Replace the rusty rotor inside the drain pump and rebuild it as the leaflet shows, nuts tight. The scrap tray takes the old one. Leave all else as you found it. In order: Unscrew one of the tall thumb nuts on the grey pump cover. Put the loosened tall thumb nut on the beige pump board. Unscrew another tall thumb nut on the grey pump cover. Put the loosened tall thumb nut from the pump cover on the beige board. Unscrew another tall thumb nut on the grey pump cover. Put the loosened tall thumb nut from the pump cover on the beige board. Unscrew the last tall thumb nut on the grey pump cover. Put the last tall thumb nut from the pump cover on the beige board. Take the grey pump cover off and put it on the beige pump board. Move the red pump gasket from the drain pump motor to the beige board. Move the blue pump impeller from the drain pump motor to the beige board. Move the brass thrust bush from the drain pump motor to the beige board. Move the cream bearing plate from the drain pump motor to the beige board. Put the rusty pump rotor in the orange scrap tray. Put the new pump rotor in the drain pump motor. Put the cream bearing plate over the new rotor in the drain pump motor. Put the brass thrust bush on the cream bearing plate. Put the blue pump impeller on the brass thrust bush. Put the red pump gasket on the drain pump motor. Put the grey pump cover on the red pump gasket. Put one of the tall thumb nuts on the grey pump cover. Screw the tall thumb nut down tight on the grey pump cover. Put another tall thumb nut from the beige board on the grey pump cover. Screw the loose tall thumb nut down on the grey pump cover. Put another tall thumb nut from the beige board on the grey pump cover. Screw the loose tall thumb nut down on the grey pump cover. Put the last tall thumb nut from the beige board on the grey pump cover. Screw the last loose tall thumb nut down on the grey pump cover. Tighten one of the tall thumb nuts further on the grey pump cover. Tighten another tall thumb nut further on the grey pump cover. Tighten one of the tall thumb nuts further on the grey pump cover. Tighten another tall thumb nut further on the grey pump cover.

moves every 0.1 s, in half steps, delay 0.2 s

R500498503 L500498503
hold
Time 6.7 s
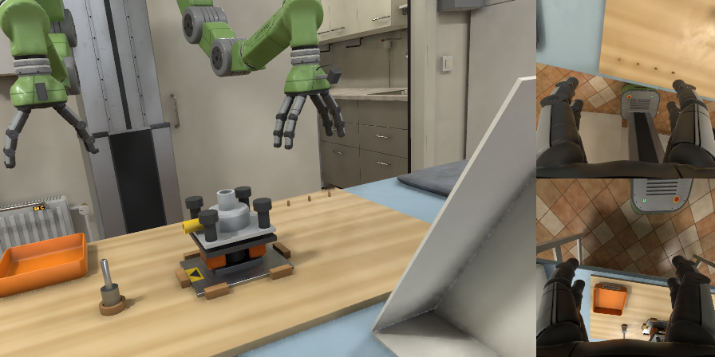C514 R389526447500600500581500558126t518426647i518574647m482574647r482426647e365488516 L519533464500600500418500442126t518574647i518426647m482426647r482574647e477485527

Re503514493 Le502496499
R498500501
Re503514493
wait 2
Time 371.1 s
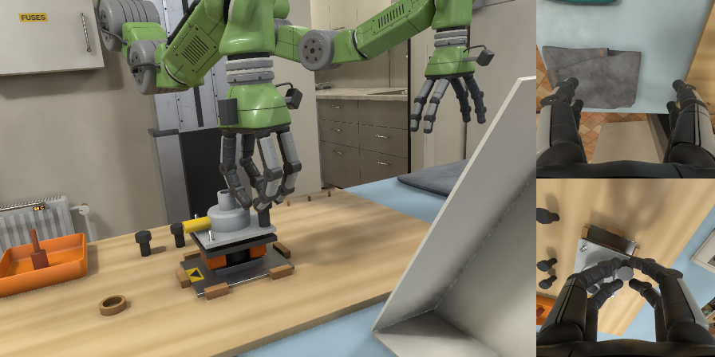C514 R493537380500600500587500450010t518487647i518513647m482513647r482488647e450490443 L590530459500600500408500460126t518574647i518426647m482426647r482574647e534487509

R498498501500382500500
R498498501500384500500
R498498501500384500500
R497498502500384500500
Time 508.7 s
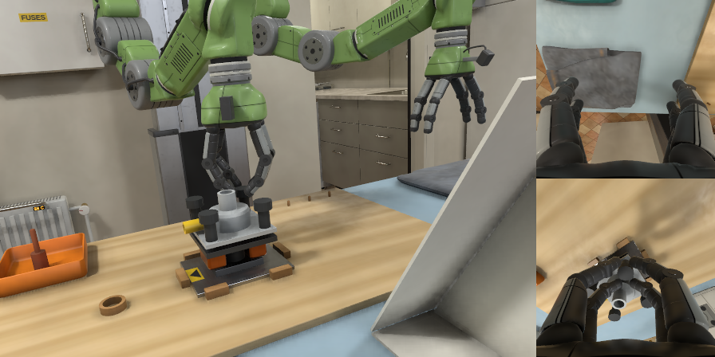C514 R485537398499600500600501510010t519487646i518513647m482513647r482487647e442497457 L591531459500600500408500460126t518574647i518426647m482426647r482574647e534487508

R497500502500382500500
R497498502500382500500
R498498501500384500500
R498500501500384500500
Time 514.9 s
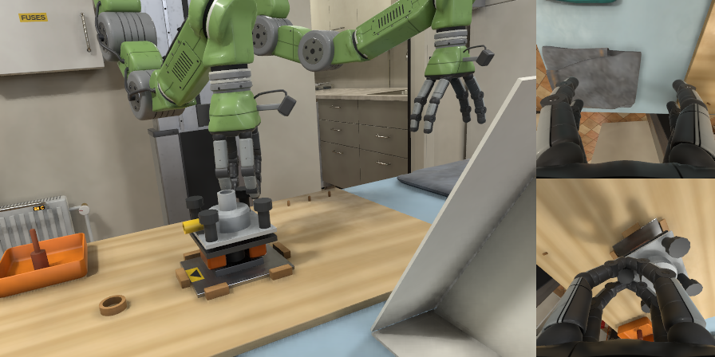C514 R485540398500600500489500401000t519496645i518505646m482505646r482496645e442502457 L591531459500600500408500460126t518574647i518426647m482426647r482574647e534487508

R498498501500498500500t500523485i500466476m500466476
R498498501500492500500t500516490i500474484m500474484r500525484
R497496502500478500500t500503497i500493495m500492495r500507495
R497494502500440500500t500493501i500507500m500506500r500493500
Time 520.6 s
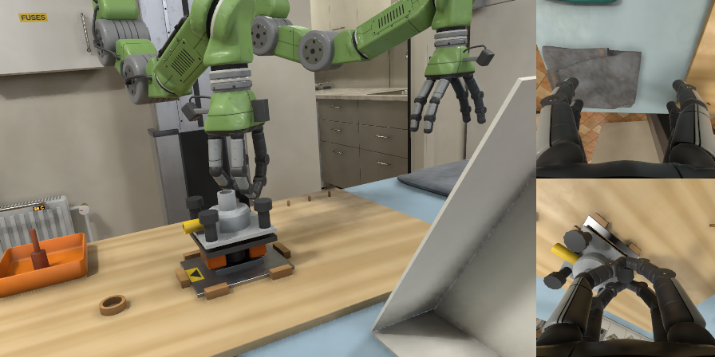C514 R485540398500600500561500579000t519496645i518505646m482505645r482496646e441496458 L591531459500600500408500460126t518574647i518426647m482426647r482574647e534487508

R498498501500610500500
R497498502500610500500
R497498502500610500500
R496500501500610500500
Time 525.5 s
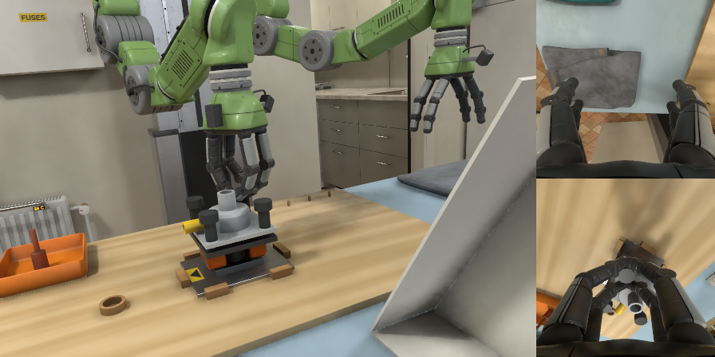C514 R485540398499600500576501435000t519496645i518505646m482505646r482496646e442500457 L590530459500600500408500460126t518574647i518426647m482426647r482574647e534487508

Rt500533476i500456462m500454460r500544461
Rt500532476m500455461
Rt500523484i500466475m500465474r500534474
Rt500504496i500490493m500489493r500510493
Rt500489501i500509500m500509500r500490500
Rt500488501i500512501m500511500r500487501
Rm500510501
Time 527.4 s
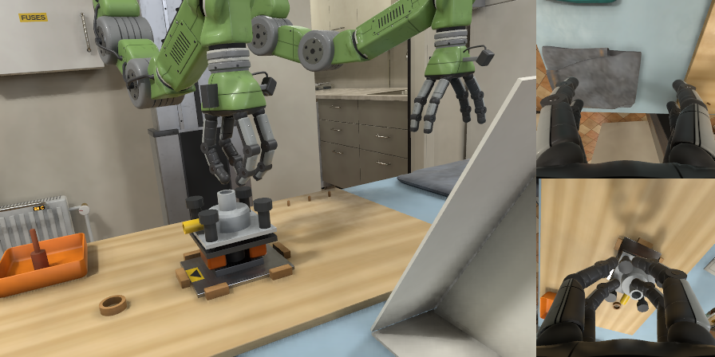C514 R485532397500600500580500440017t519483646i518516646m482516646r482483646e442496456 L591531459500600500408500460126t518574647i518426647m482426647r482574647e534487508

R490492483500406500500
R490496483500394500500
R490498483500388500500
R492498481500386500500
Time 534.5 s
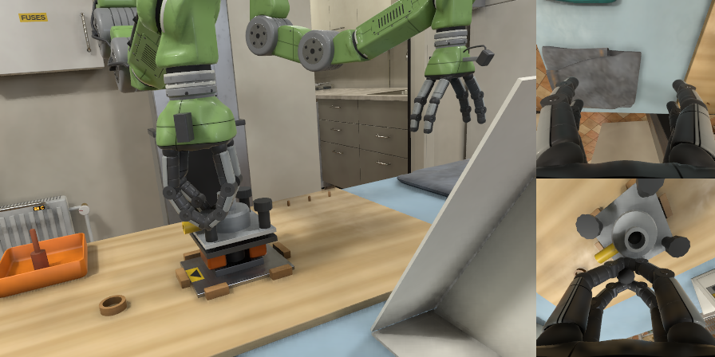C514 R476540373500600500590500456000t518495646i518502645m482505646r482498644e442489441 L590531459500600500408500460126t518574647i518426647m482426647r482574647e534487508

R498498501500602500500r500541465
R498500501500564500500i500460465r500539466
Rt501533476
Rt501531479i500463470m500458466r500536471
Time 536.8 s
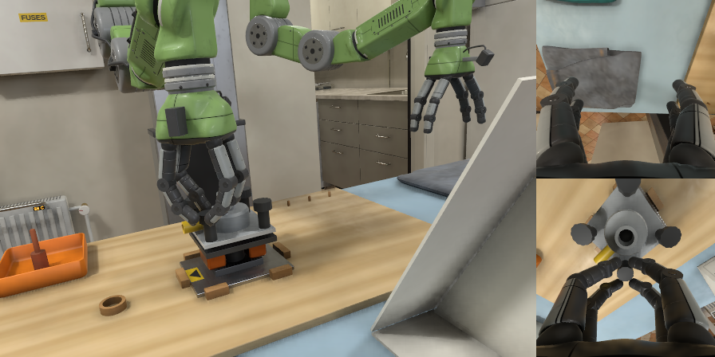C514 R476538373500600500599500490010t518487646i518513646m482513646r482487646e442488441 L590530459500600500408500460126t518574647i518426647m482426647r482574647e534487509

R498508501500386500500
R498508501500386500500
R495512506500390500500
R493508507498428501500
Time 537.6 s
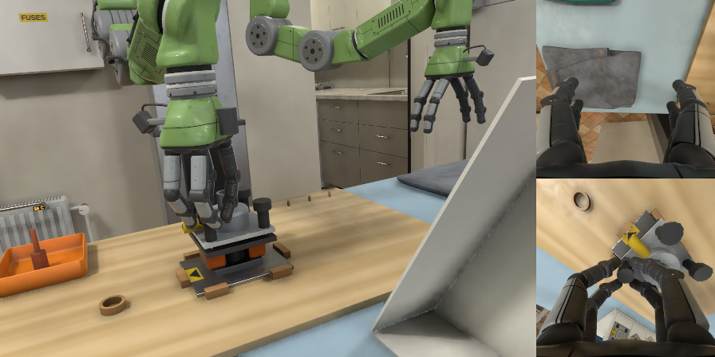C514 R475540373500600500535500594011t519487647i518514646m482513647r482487646e441485442 L590530459500600500408500460126t518574647i518426647m482426647r482574647e534487509

hold
hold
R500496503
hold
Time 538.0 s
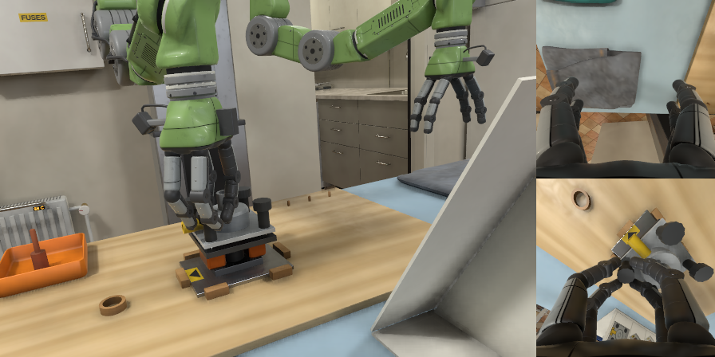C514 R475540373500600500536500593011t519487647i518514646m482513647r482487646e441485442 L591531459500600500408500460126t518574647i518426647m482426647r482574647e534487508

hold
hold
Rt500506500i500496500m500495500r500504500
hold
Rt500506500i500496500m500495500r500505500
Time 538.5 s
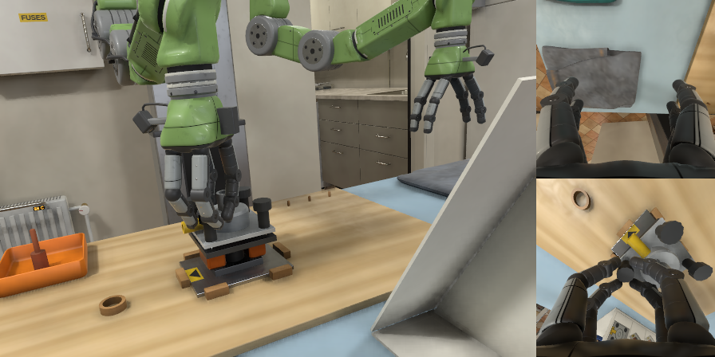C514 R476540373500600500536500593009t519488647i518513646m482512647r482487646e441485442 L590531459500600500408500460126t518574647i518426647m482426647r482574647e534487508

R497498502t500500499i500495500m500495500r500505500
R497498502500510500500i500501500m500495500r500505500
R498498501500530500500t500506498i500494498m500495498r500505498
R498498501500556500500t500516493i500481490m500482489r500518490
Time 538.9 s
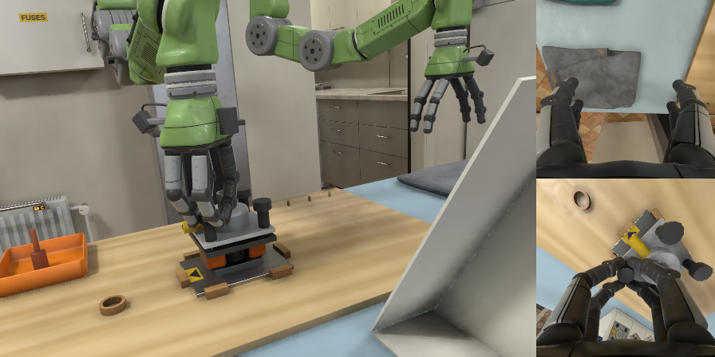C514 R475540373500600500542500591003t519491646i518510647m482506647r482493647e441485442 L590530459500600500408500460126t518574647i518426647m482426647r482574647e534487509

R498498501500586500500t500523489i500471483m500471481r500528482
R498498501500606500500t500527483i500465475m500464473r500536474
R498498501500612500500t500528480i500462471m500461469r500538470
R501498502499614498500t499531478i500459467m500458465r500541466
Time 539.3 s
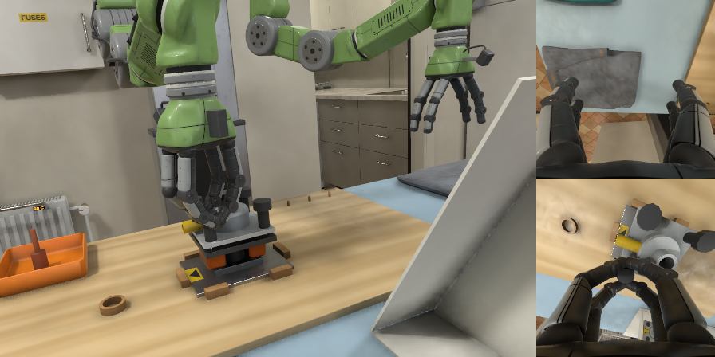C514 R475540373499600500584500554000t519496645i518506645m482505645r482495645e442487441 L590530459500600500408500460126t518574647i518426647m482426647r482574647e534487508

R501498502500614500500t499532476i500458464m500457462r500542463
R498498501500614500500r500542464
R497500502500614500500
R497498502500592500500i500458465
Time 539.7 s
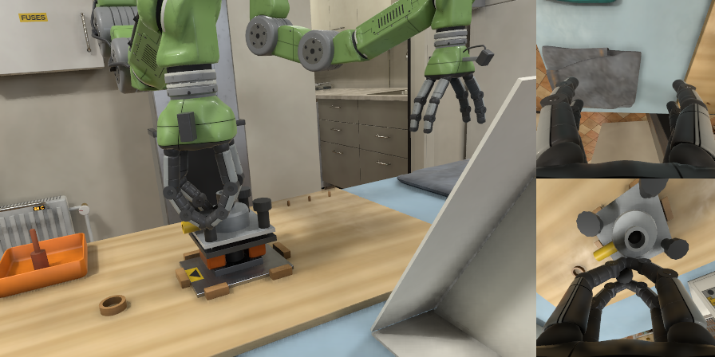C514 R476540373500600500596501471000t519497645i518506645m482504645r482496645e442489441 L591531459500600500408500460126t518574647i518426647m482426647r482574647e534487509

R498498501500546500500t500531477
R498500504500512500500
Rt500527481i500462472m500461470r500537471
Rt500522486i500468479m500467477r500531478
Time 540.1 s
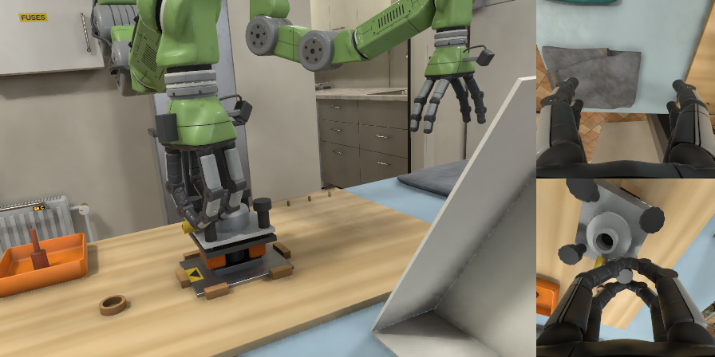C514 R476540373500600500575501434000t519497645i518506645m482505645r482496645e442490441 L590531459500600500408500460126t518574647i518426647m482426647r482574647e534487509

Rt500520488i500471481m500469480r500529481
Rt500509494i500484491m500483490r500516491
R498498504t499494500i500502499m500503499r500497499
Rt499487501i500510501m500511501r500488501
Ri500511502m500511501r500489502
R498498501
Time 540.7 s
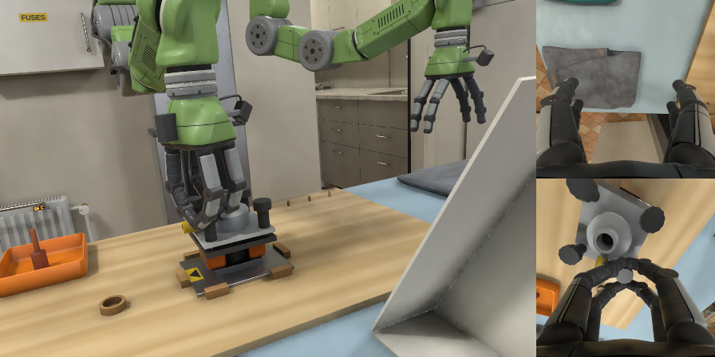C514 R476540373500600500576501434000t519493645i518506644m482506645r482494645e442490441 L590531459500600500408500460126t518574647i518426647m482426647r482574647e534487509

hold
Rt501498501e500488503
R500498503
R500494503
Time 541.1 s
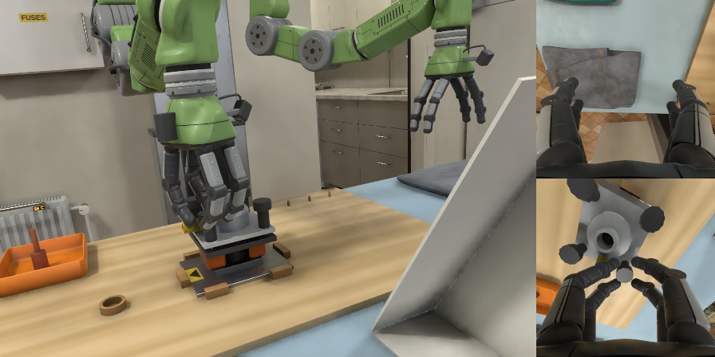C514 R476539372500600500576501435017t518484646i518516646m482516646r482484647e442489441 L590530459500600500408500460126t518574647i518426647m482426647r482574647e534487509

R500490503
R500484503
R498474501
R497466502
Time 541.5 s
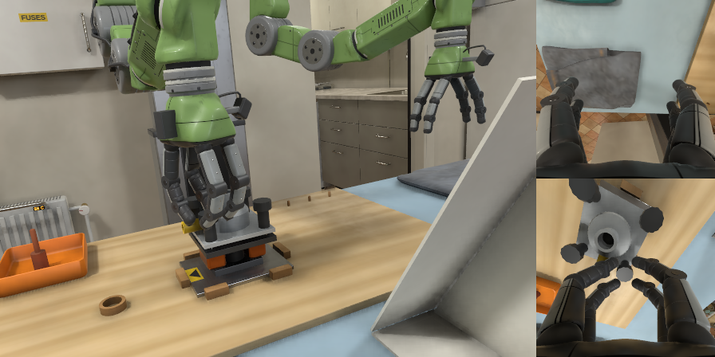C514 R476538373500600501576501435018t519483647i518517647m482517646r482484647e442489441 L590531459500600500408500460126t518574647i518426647m482426647r482574647e534487508

R495466503500490500500
R495472506500468500500
R494482512500442500500
R493490517500420500500
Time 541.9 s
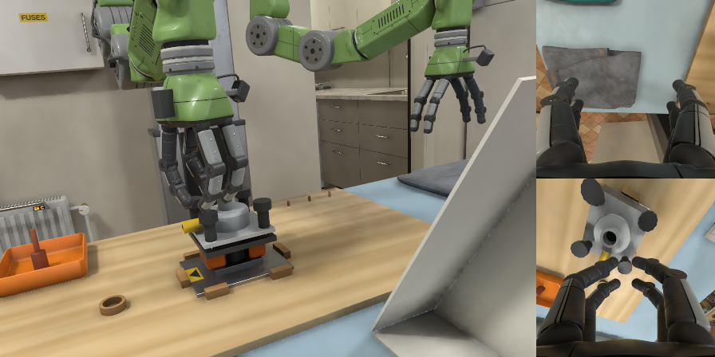C514 R476531373500600500580500440018t519483647i518517647m482517646r482484647e442486441 L590531459500600500408500460126t518574647i518426647m482426647r482574647e534487509

R491496519500404500500
R489498520500394500500
R489498520500390500500
R489500520501390502500
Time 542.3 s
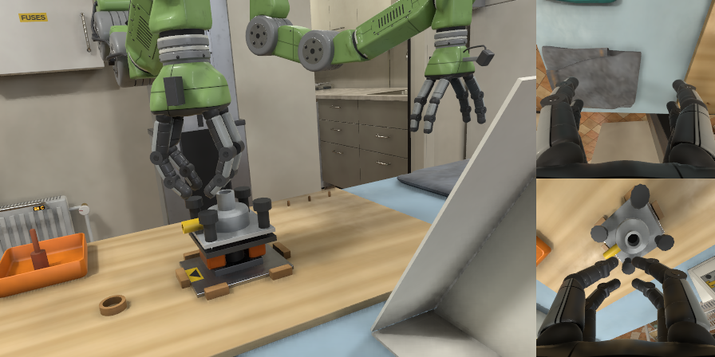C514 R474530377500600500600500510018t519483647i518517647m482517646r482484647e440486444 L590531459500600500408500460126t518574647i518426647m482426647r482574647e534487509

R489500520501390502500
R491498521500388500500
R491498521500388500500
R491498521500388500500
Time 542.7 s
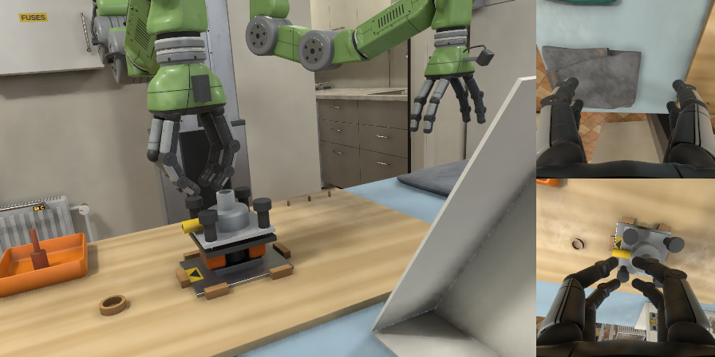C514 R472530380500600500567500574018t519483647i518517647m482517646r482484647e438484449 L590531459500600500408500460126t518574647i518426647m482426647r482574647e534487508

R491500521500388500500
R489500520500390500500
R489498520500392500500
R489498520500396500500
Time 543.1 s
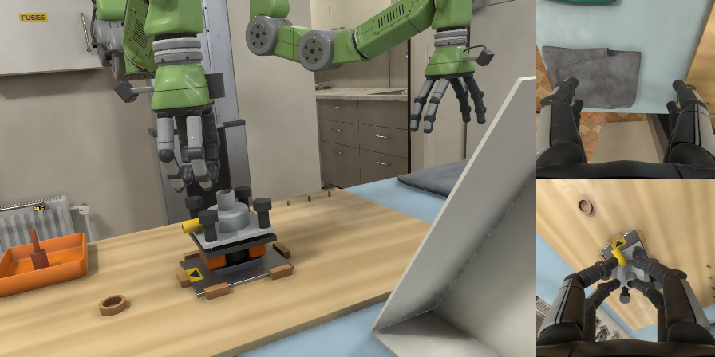C514 R470530385500600499488501599018t519483647i518517647m482517646r482484647e436482453 L590530459500600500408500460126t518574647i518426647m482426647r482574647e534487508

R489500520501404502500
R492502516501416502500
R494512512500432500500
R495526511500450500500
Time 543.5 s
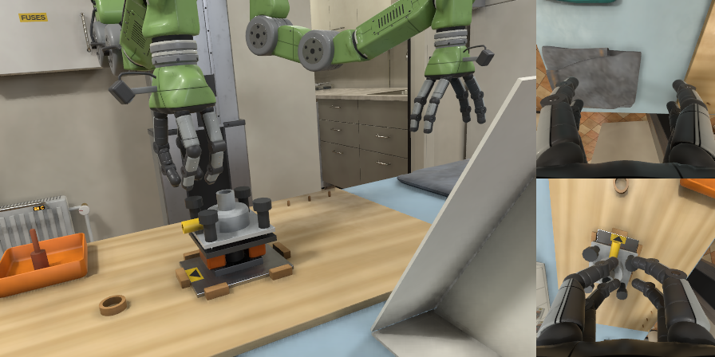C514 R468530388500600500423500564018t519483647i518517647m482517646r482484647e434480457 L590530459500600500408500460126t518574647i518426647m482426647r482574647e534487508

R496532508500470500500
R497530502499488498500
R496524501
R497518502
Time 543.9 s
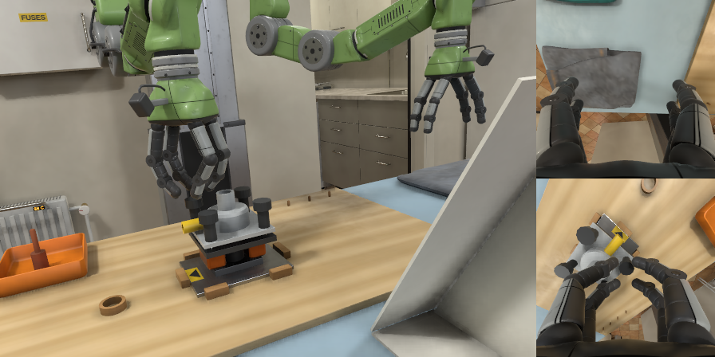C514 R468535390500600500407500536018t519483647i518517647m482517646r482484647e433482459 L590530459500600500408500460126t518574647i518426647m482426647r482574647e534487508

R498512501500500500500
R500506503
R500502503
R498500501
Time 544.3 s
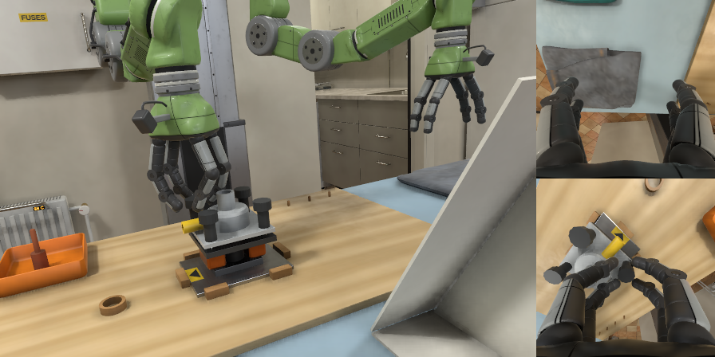C514 R468539390500600500407500535018t519483647i518517647m482517646r482484647e433484459 L590530459500600500408500460126t518574647i518426647m482426647r482574647e534487508

hold
hold
Rt500505500i500495500m500496500r500505500
hold
Rt500505500i500495500m500496500r500506500
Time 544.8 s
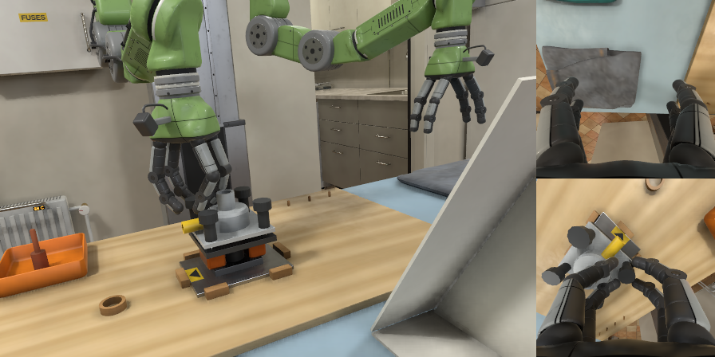C514 R468540390500600500407500536018t519483647i518517647m482517646r482484647e433484459 L590531459500600500408500460126t518574647i518426647m482426647r482574647e534487508

Rt500505500i500495500m500495500r500506500
Rt500505500i500495500r500506500
Rt500505500i500495500m500495500r500506500
Rt500505500i500495500m500495500
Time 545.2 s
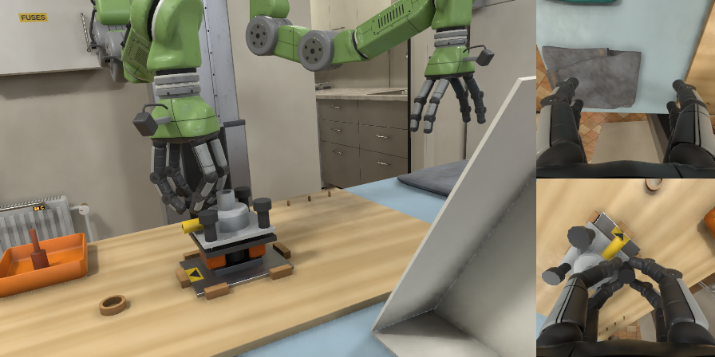C514 R468540390500600500407500536003t519491647i518510647m482511646r482492647e433484459 L590531459500600500408500460126t518574647i518426647m482426647r482574647e534487508

Ri500495500m500495500
R498498501500510500500t500502499i500496498m500496499r500505498
R497500502500530500500t500512493i500480489m500481490r500521489
R498500501500558500500t500524484i500465475m500466476r500536474
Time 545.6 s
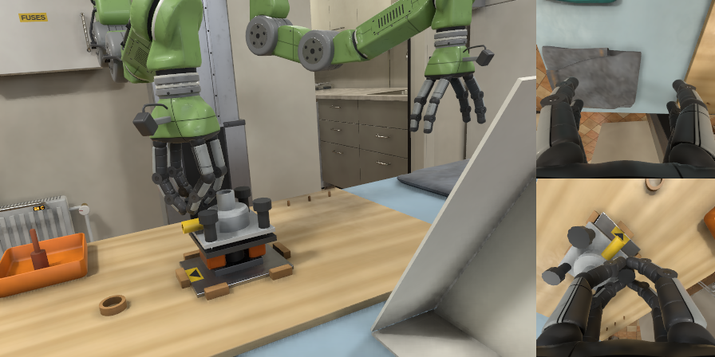C514 R468540390500600500407500537000t519494647i518508648m482508647r482494648e433484459 L590530459500600500408500460126t518574647i518426647m482426647r482574647e534487508

R498498501500588500500t500535474i500454459m500454460r500547458
R498498501500608500500i500455460m500455461r500545459
R497498502500616500500t499533476i500455461m500455462
R497498502500616500500r500544460
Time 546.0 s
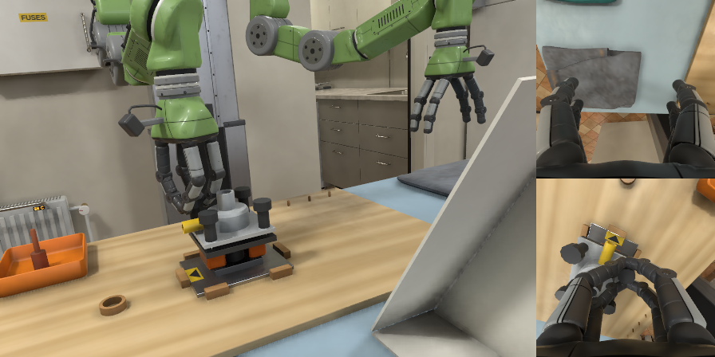C514 R468540390500600500447500585000t519496645i518505646m482506646r482497646e433487458 L590531459500600500408500460126t518574647i518426647m482426647r482574647e534487508

R500498503500616500500
R500498503500616500500t500532476
R500500503500616500500i500456462r500543461
R500498503500616500500
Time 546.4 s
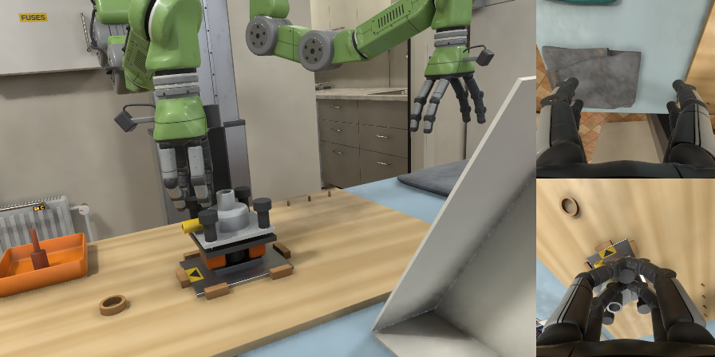C514 R468540390500600500521500598000t518497645i518504645m482505645r482498645e433491458 L590530459500600500408500460126t518574647i518426647m482426647r482574647e534487508

R500498503500616500500
R501500502500616500500
R501500502500616500500i500455461
R500498500500616500500
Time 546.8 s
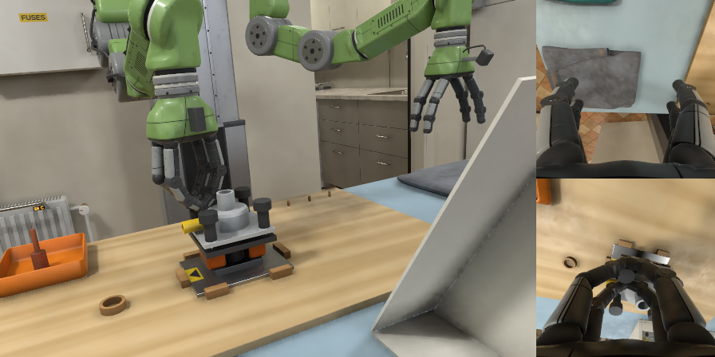C514 R468540390500600500589500545000t519497645i518505646m482506645r482498645e434494458 L590530459500600500408500460126t518574647i518426647m482426647r482574647e534487508

R497500500500616500500t500529479m500457463
R497500500500616500500
R497500502500616500500i500454460
R497498502499616498500i500454459
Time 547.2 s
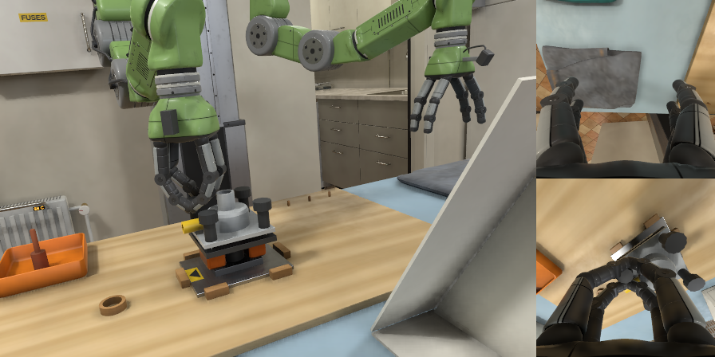C514 R468540390499600500591501459000t519500643i518506647m482505645r482498645e434497457 L591531459500600500408500460126t518574647i518426647m482426647r482574647e534487508

R497498502499616498500
R498500501500618500500t499522484m500454462r500540464
R500500500502618499500m500453460r500537467
R500498500500594500500i500454460m500453461r500536468
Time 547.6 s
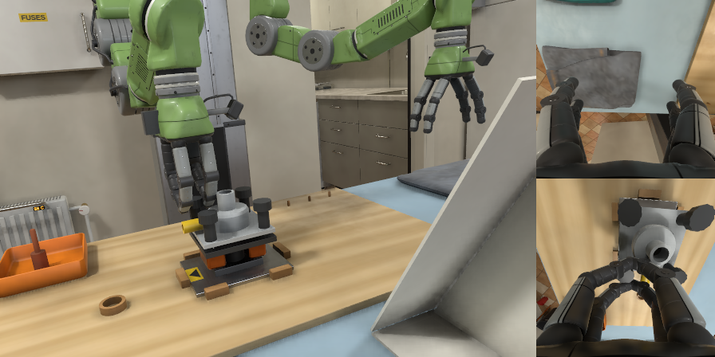C514 R468540390500600500516500401000t520505640i518506646m482508646r482504641e435500456 L590530460500600500408500460126t518574647i518426647m482426647r482574647e534487508

R499496498500548500500
hold
hold
R500494500498500501500
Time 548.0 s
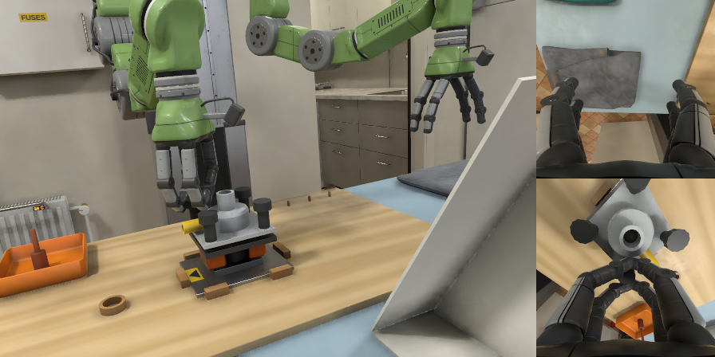C514 R468540390500600501473501404000t521505640i518505646m482508646r482503641e435502456 L590531459500600500408500460126t518574647i518426647m482426647r482574647e534487508

Rm500453460r500537467
Rt496522483
Ri500456461
R497500502500494500500t496517488i500464471m500460469r500530476
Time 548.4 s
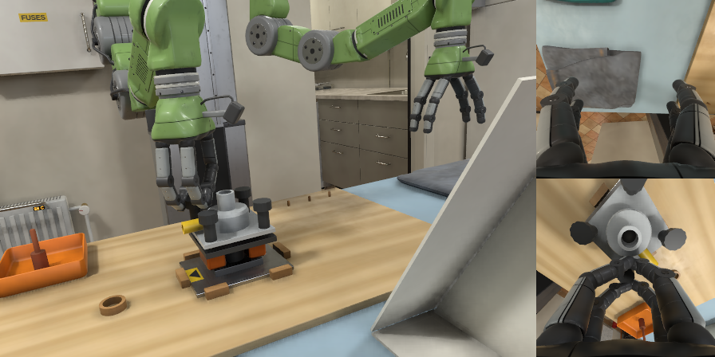C514 R468540390500600500473500404000t523505641i518503645m482508647r482503642e435501455 L590530459500600500408500460126t518574647i518426647m482426647r482574647e534487508

R497498502500484500500t496502498i500485490m500480488r500509494
R500494503500456500500t495487504i500506500m500500498r500488503
R500492503500426500500t495482506i500511501m500504500r500484505
R498488501500412500500
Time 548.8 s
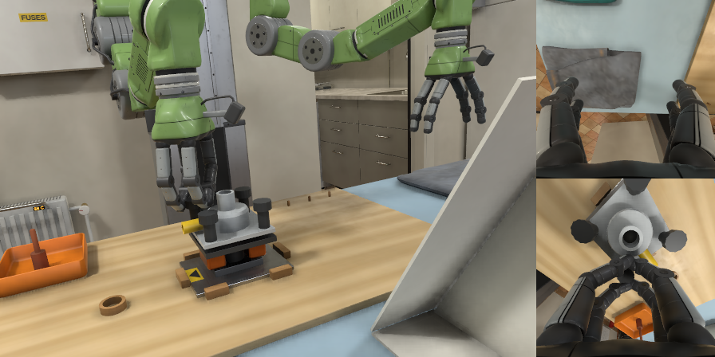C514 R468539390500600500482500402000t524504641i518504646m482509647r482502642e435501456 L590531459500600500408500460126t518574647i518426647m482426647r482574647e534487508

R498488501500408500500m500503500r500490503
R500496503500408500500t498496501i500502500
R498504501500408500500
R501510504502406499500
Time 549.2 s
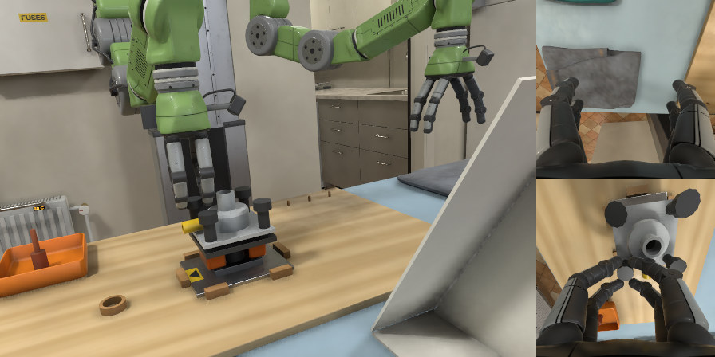C514 R468538390500600500547500412010t519487647i518513646m482513647r482488647e435499456 L590530459500600500408500460126t518574647i518426647m482426647r482574647e534487508

R502514506501410502500
R501506502500440500500
R498502501500476500500
hold
